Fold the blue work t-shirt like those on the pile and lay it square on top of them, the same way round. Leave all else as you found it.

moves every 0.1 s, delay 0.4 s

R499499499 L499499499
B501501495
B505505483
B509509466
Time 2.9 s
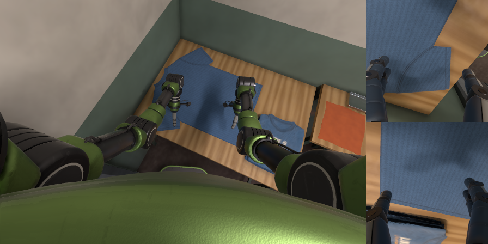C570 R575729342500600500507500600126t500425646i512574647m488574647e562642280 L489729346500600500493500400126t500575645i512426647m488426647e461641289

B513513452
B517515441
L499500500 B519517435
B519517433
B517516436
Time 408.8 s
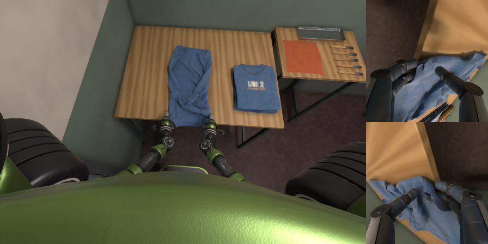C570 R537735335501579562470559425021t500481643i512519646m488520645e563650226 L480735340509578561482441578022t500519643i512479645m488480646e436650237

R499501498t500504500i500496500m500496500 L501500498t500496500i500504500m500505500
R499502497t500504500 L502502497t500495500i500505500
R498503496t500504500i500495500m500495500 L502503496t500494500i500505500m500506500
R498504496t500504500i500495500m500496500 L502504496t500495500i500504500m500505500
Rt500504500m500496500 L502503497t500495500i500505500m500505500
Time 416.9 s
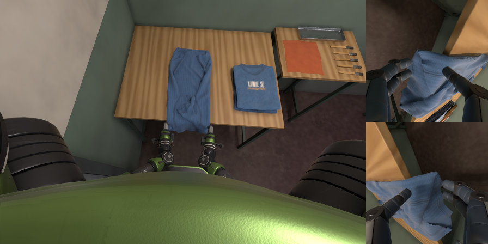C570 R535739317501579562470559425056t500463645i512536647m488536647e573648222 L479739322509578561482441578055t500537645i512464647m488465647e427648234

R503502489 L496502491
R502501489 L496502491
R502501490 L496502491
R501501493 L497502493
hold
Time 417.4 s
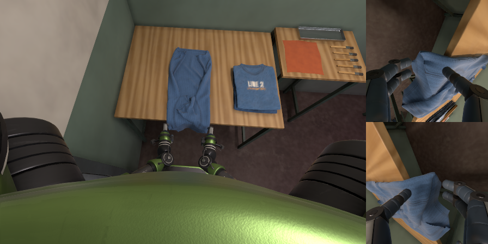C570 R536740315501579562470559425056t500463645i512536647m488536647e574648222 L478740320509578561482441578055t500537645i512464647m488465647e426648234

R500500498
hold
hold
hold
hold
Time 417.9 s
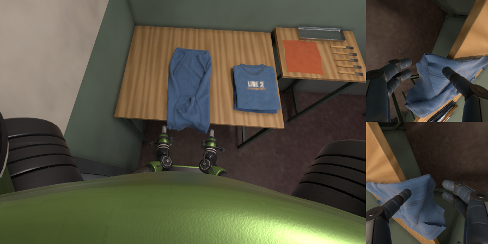C570 R537740312501579562470559425056t500463645i512536647m488536647e576647221 L477740318509578561482441578055t500537645i512464647m488465647e424648234

hold
L501500500
hold
hold
hold
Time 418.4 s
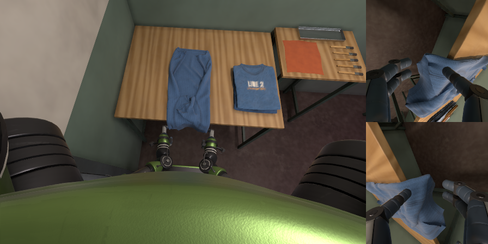C570 R537740312501579562470559425056t500463645i512536647m488536647e576647221 L477740318509578561482441578055t500537645i512464647m488465647e424648234

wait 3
R500497500t500502500i500499500m500498500 L499497500499500500500t500498500i500502500m500502500
R500494501499500500500t500508499i500494499m500493499 L498494500498500500500t500493499i500506499m500506499
R500491501497500501500t500503500i500498500m500497500 L498491500497500500500t500498500i500502500m500502500
R499490501497500501500t500510499i500492499m500492499 L498490500497501500500t500492499i500507499m500507499
R499489501497500500500t500498501i500501501m500501501 L498488501497501500500t500502500i500499500m500499500
R499487501496500500500m500502500 L498487501496500500500
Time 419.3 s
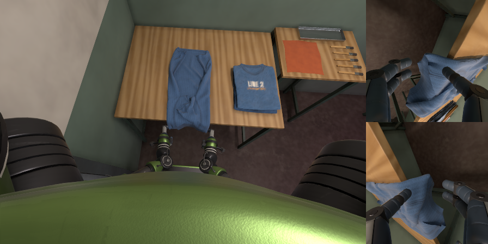C570 R537739312501579561470559425052t500465645i512534646m488534647e576647221 L477740318509579560482442579051t500535645i512466647m488466647e424648233

R499485502496500500500 L499484502496500501500
R499483503496500500500i500501500 L499483503496500501500
R499481504496500500500 L499482504496501500500
R498480505495499501500 L500480505496500500500
R498478506495499501500 L500477505495500500500
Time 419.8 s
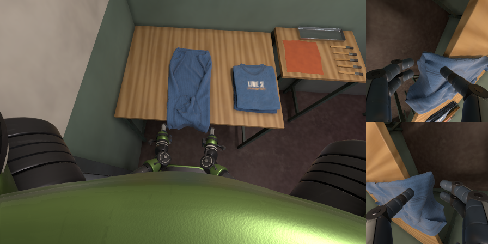C570 R536734313500583556470554421049t500467646i512533647m488532647e578646217 L476734319509583556482446582049t500534645i512468646m488468646e421646229

R498476506495500500500 L500475505495500500500
R497474507495500500500 L499473506495501500500
R497472508495500500500 L500472507495501501500
R497471509495499501500 L500470508495500501500
R497469509495499501500 L501470508494500501500
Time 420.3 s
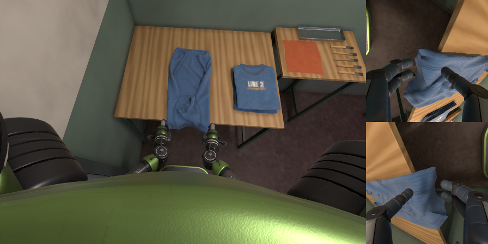C570 R535725315499587550470547417050t500466646i512533647m488533647e578645213 L476725321509587549483453586050t500534645i512467646m488467646e421645224

R497468510493500501500 L501469509493500500500
R498467512491500501500 L502468511491501500500
R499465518489499502500 L503466517490501500500
R500464524488499502500 L504463522488501499500
R498461529488498503500 L506460528487501499500
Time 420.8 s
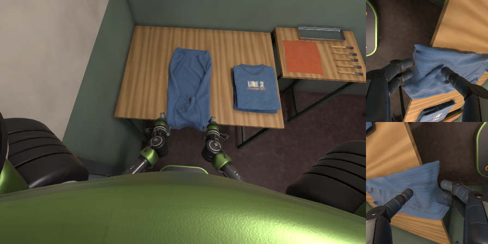C570 R534711319498591542470539413050t500466646i512533647m488533646e575644211 L476712324508591541484461591050t500534645i512467646m488467646e423644221

R496460533487498503500 L508459533486502499500
R495458537487498503500 L509459537487502499500
R495458541487498502500 L509460540487502499500
R496458545488499502500 L509459543487502500500
R497458548488499502500 L509458544488501500500
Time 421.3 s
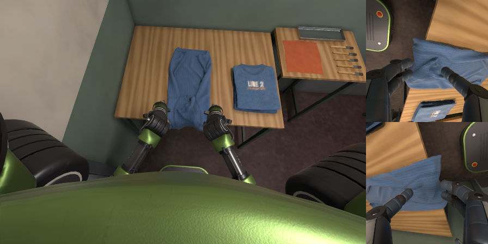C570 R533695330494597525470522407050t500466646i512533647m488533646e564649220 L478695334510597523485478596050t500534645i512467646m488467646e435649229

R498458549489499502500 L509457546488501500500
R498458548489499502500 L510459546489501499500
R498459546490499502500 L510460546490501499500
R497460544490499502500 L510462545490501499500
R496462540491499502500 L509462542491501500500
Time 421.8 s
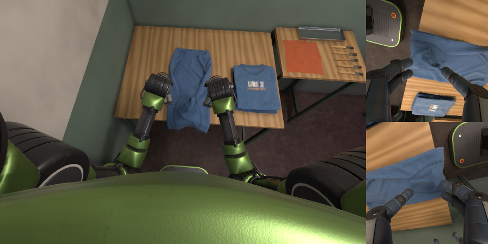C570 R531676350490599505472502404050t500466646i512533647m488533646e553651251 L483677353511599503487498599050t500534645i512467646m488467646e449651258

R496464536492499502500 L508464539492501500500
R497467532493499502500 L508467535493500500500
R498471528494500502500 L507471530494500499500
R499481518 L505480519
hold
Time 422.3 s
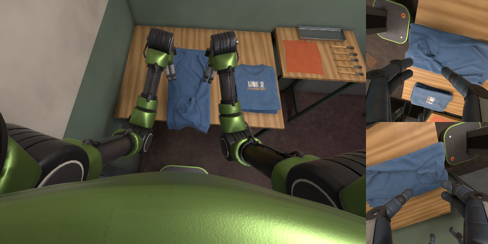C570 R530659369486598489474486405050t500466646i512533647m488533646e547641282 L487659373512598487489514598050t500534645i512467646m488467646e459641289

R500497500500500500500 L501497500500500500500
hold
hold
B501500500
B504500500
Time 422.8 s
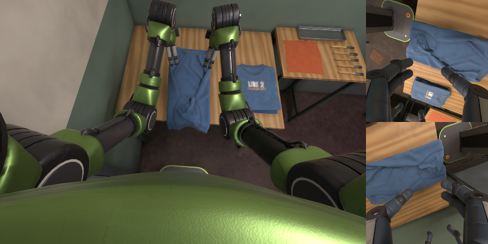C570 R529651376485597484474480405050t500466646i512533647m488533646e546634293 L489652381513598482489520597050t500534645i512467646m488467646e462634300

B511500500
B518500500
B525501500
B532501499
L499500501 B538501499
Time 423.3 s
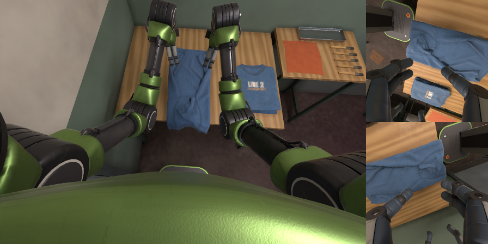C570 R529651378485598484474481405050t500466646i512533647m488533646e546634295 L489652382513598482489519597050t500534645i512467646m488467646e462634302

B542501500
B545501500
B548501499
B549501499
B550501500
